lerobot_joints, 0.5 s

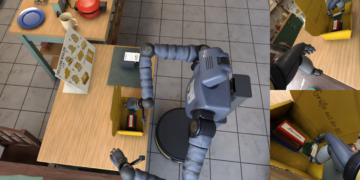R joints 98 -2 -118 102 58 -84 105, 469 42 927, 1 -26 -97, 100 3 0, 52, tips 14 12 124, 24 80 125, 6 79 125, -10 43 56, -22 41 51. L joints 18 66 -4 101 90 -78 -34, 484 395 1002, 0 0 -100, -67 74 0, 80, tips 15 1 125, 21 -94 125, 4 -94 126, -13 -95 122, -27 -96 107. Torso joints 730. Base. Camera 353 550 2304, 8 -42 -90, -99 -12 -3
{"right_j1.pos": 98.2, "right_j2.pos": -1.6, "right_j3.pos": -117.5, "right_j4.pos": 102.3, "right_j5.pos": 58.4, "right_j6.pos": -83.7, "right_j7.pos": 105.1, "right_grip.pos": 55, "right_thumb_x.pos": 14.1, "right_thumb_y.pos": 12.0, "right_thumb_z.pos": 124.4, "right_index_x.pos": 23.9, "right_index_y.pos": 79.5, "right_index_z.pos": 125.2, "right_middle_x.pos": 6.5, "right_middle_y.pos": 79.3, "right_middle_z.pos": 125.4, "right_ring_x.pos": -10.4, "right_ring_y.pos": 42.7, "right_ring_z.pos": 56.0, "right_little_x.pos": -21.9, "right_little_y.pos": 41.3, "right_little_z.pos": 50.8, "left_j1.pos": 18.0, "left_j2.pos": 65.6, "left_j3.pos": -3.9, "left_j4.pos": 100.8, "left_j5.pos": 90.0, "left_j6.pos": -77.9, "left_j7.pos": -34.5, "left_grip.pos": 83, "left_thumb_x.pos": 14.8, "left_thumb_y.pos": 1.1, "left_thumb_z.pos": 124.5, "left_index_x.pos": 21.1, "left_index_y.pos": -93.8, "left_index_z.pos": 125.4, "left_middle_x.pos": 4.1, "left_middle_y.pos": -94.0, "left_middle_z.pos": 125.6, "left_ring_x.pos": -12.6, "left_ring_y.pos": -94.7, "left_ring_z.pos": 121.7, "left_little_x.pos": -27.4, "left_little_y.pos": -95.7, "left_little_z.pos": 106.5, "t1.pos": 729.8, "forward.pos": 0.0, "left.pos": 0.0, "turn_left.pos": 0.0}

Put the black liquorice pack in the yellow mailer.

{"right_j1.pos": 98.3, "right_j2.pos": -1.5, "right_j3.pos": -117.5, "right_j4.pos": 102.5, "right_j5.pos": 58.4, "right_j6.pos": -83.7, "right_j7.pos": 105.1, "right_grip.pos": 64, "right_thumb_x.pos": 13.7, "right_thumb_y.pos": 6.5, "right_thumb_z.pos": 124.5, "right_index_x.pos": 23.9, "right_index_y.pos": 84.3, "right_index_z.pos": 125.4, "right_middle_x.pos": 6.6, "right_middle_y.pos": 84.2, "right_middle_z.pos": 125.6, "right_ring_x.pos": -10.6, "right_ring_y.pos": 43.0, "right_ring_z.pos": 55.7, "right_little_x.pos": -21.5, "right_little_y.pos": 41.3, "right_little_z.pos": 50.8, "left_j1.pos": 18.0, "left_j2.pos": 65.6, "left_j3.pos": -3.9, "left_j4.pos": 100.8, "left_j5.pos": 90.0, "left_j6.pos": -77.9, "left_j7.pos": -34.5, "left_grip.pos": 83, "left_thumb_x.pos": 14.8, "left_thumb_y.pos": 1.0, "left_thumb_z.pos": 124.5, "left_index_x.pos": 21.1, "left_index_y.pos": -93.3, "left_index_z.pos": 125.4, "left_middle_x.pos": 4.1, "left_middle_y.pos": -94.2, "left_middle_z.pos": 125.6, "left_ring_x.pos": -12.6, "left_ring_y.pos": -94.9, "left_ring_z.pos": 121.7, "left_little_x.pos": -27.3, "left_little_y.pos": -95.9, "left_little_z.pos": 106.6, "t1.pos": 729.8, "forward.pos": 0.2, "left.pos": 0.0, "turn_left.pos": 0.0}
